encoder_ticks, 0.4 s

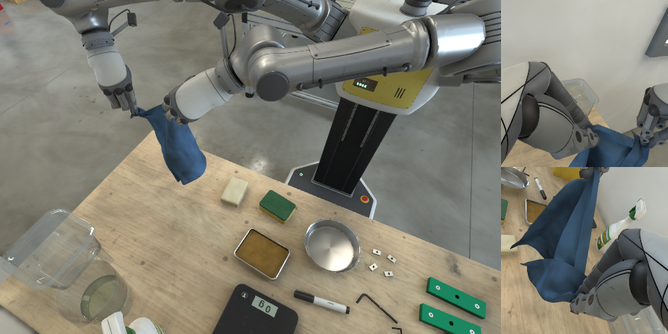R joints 119 38 131 59 -101 -96 -111, 599 -545 284, 0 0 -100, 64 77 0, 0, tips 17 44 136, 18 57 136, 7 48 67, -11 47 60. L joints 125 9 -106 53 -46 25 -114, 617 -397 363, -15 -70 -70, -98 20 0, 0, tips 17 -43 135, 18 -57 136, 7 -48 67, -11 -47 60. Torso joints 737. Camera 948 -49 759, -54 -26 -80, -44 90 1
3404,2484,3542,2722,900,952,785,0,17,44,136,18,57,136,7,48,67,-11,47,60,3470,2146,839,2647,1526,2329,745,0,17,-43,135,18,-57,136,7,-48,67,-11,-47,60,737

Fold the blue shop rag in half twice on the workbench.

3404,2481,3542,2727,902,956,784,5,16,33,134,17,69,136,7,48,76,-11,44,71,3475,2148,842,2644,1526,2337,742,0,21,-79,117,26,-21,116,7,-48,67,-11,-47,60,737
